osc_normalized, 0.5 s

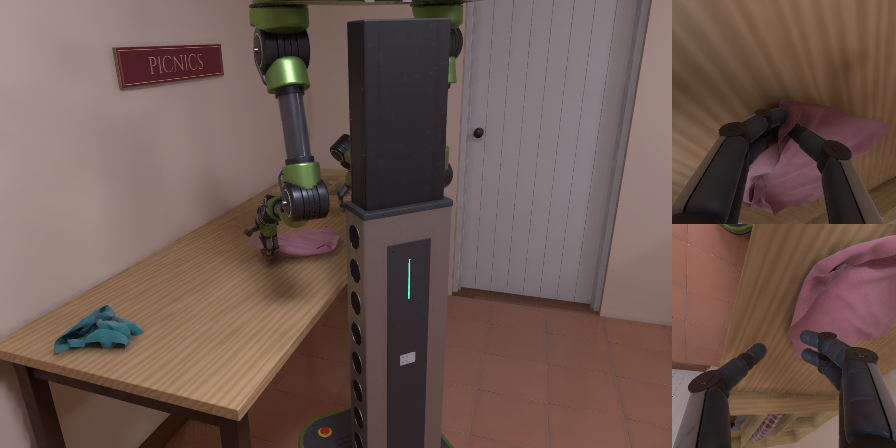R 426 -106 155, 26 12 -96, 20 96 17, 37, tips 0 -28 146, 12 26 147, -12 27 147. L 403 222 47, 27 -5 -96, 94 22 25, 0, tips 0 5 146, 12 -4 147, -12 -6 148. Base. Camera -1192 591 726, 88 -34 -34, -38 -93 -3

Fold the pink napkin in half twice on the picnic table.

[0.011, 0.212, -0.072, 0.153, -0.217, -0.371, 0.47, 0.000, 0.015, -0.006, 0.000, -0.013, -0.003, 0.000, -0.014, -0.003, 0.000, 0.000, 0.000, 0.000, 0.000, 0.000, 1.00, 0.000, 0.000, 0.000, 0.000, 0.000, 0.000, 0.000, 0.000, 0.000, 0.000, 0.000, 0.000]
